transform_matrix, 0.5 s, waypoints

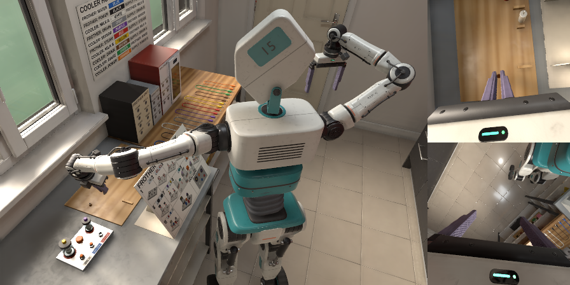R 330 -345 417, 0 0 -100, 0 100 0, 128. L 175 680 85, 31 -17 -93, -48 -88 0, 11. Base. Camera -815 407 1156, 74 -16 -65, -19 -98 3
right matrix: -1.000 0.000 0.000 0.330 0.000 1.000 0.000 -0.345 0.000 0.000 -1.000 0.417; gripper: 0.128
left matrix: 0.821 -0.477 0.312 0.175 -0.447 -0.879 -0.168 0.680 0.355 -0.002 -0.935 0.085; gripper: 0.011
base: 0.000 0.000 0.000

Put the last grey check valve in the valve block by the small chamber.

left matrix: 0.632 -0.738 0.236 0.008 -0.691 -0.675 -0.258 0.689 0.350 0.000 -0.937 0.094; gripper: 0.000
